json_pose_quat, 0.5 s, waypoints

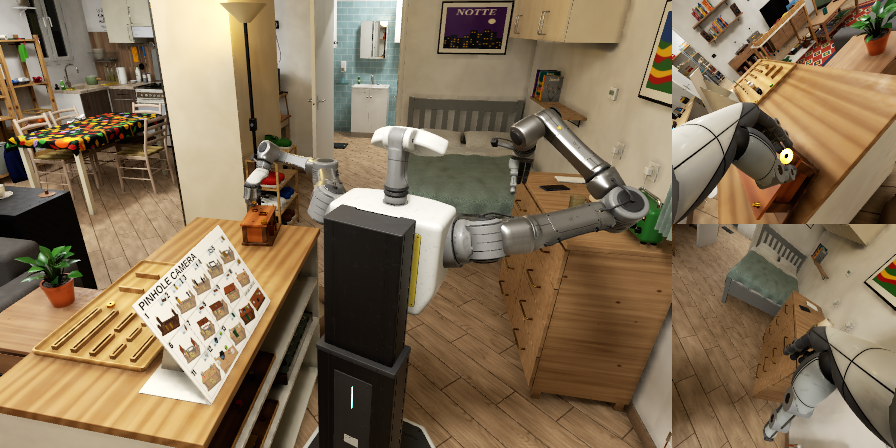R 546 -237 327, 0 0 -100, 100 0 0, 104, tips 9 -10 133, 25 112 135, 7 113 135, -11 113 131. L 378 776 121, 1 0 -100, 100 4 1, 26, tips 15 -29 134, 26 -71 136, 7 -72 136, -11 -44 71. Base. Camera -930 -368 808, 79 44 -42, 49 -87 0
{"right": {"position": [0.546, -0.237, 0.327], "rotation": [0.000, -0.707, -0.707, 0.001], "gripper": 0.104, "thumb": [0.009, -0.010, 0.133], "index": [0.025, 0.112, 0.135], "middle": [0.007, 0.113, 0.135], "ring": [-0.011, 0.113, 0.131]}, "left": {"position": [0.378, 0.776, 0.121], "rotation": [0.001, 0.693, 0.721, 0.004], "gripper": 0.026, "thumb": [0.015, -0.029, 0.134], "index": [0.026, -0.071, 0.136], "middle": [0.007, -0.072, 0.136], "ring": [-0.011, -0.044, 0.071]}, "base": [0.000, 0.000, 0.000]}

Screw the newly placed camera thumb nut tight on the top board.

{"right": {"position": [0.546, -0.238, 0.327], "rotation": [0.000, -0.707, -0.707, 0.000]}, "left": {"position": [0.378, 0.777, 0.121], "rotation": [0.002, 0.759, 0.652, 0.001], "gripper": 0.003, "thumb": [0.016, -0.040, 0.132], "index": [0.025, -0.063, 0.134], "middle": [0.006, -0.065, 0.134], "ring": [-0.011, -0.044, 0.069]}}
